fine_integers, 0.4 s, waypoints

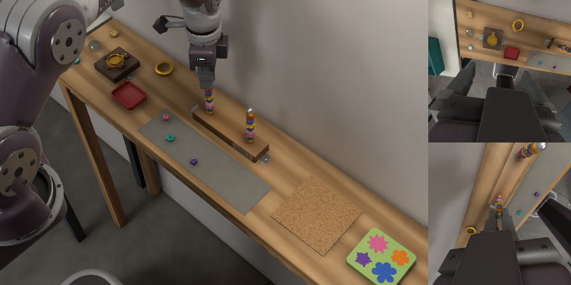R 535 -71 138, 0 0 -100, -80 -60 0, 13. L 490 188 258, 0 0 -100, 0 -100 0, 94. Base. Camera -2 -655 976, 41 44 -80, 69 -72 -5
53510,-7130,13761,28088,-14017,-30,1332,49034,18804,25800,-31409,1,31,9400,0,0,0

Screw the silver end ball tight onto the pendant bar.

53478,-7128,13791,19626,-24494,-64,926,49026,18791,25806,-31405,1,15,9400,83,41,1
